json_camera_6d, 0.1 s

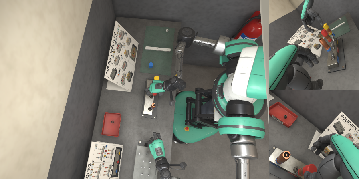R 122 26 1078, 5 29 96, -99 -12 9, 50, tips 15 14 124, 24 79 125, 6 79 125, -10 40 66, -21 39 59. L 129 290 1028, -5 -11 99, 22 97 12, 37, tips 15 -21 124, 24 -73 125, 6 -73 125, -10 -41 66, -21 -40 59. Base. Camera 1281, -5 -29 -96
{"right": {"position": [0.122, 0.026, 1.078], "rotation": [-0.136, 0.950, -0.280, -0.989, -0.116, 0.087], "gripper": 0.050, "thumb": [0.015, 0.014, 0.124], "index": [0.024, 0.079, 0.125], "middle": [0.006, 0.079, 0.125], "ring": [-0.010, 0.040, 0.066], "little": [-0.021, 0.039, 0.059]}, "left": {"position": [0.129, 0.290, 1.028], "rotation": [0.975, -0.221, 0.022, 0.217, 0.969, 0.117], "gripper": 0.037, "thumb": [0.015, -0.021, 0.124], "index": [0.024, -0.073, 0.125], "middle": [0.006, -0.073, 0.125], "ring": [-0.010, -0.041, 0.066], "little": [-0.021, -0.040, 0.059]}, "base": [0.000, 0.000, 0.000]}

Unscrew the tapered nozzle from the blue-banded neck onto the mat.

{"right": {"position": [0.116, 0.069, 1.071], "rotation": [-0.136, 0.949, -0.284, -0.990, -0.117, 0.084], "gripper": 0.050, "thumb": [0.015, 0.013, 0.124], "index": [0.024, 0.079, 0.125], "middle": [0.006, 0.079, 0.125], "ring": [-0.010, 0.040, 0.065], "little": [-0.021, 0.039, 0.060]}, "left": {"position": [0.130, 0.290, 1.028], "rotation": [0.975, -0.221, 0.021, 0.217, 0.969, 0.118], "gripper": 0.037, "thumb": [0.015, -0.021, 0.124], "index": [0.024, -0.073, 0.125], "middle": [0.006, -0.073, 0.125], "ring": [-0.010, -0.041, 0.065], "little": [-0.021, -0.039, 0.059]}, "base": [0.000, 0.000, 0.000]}
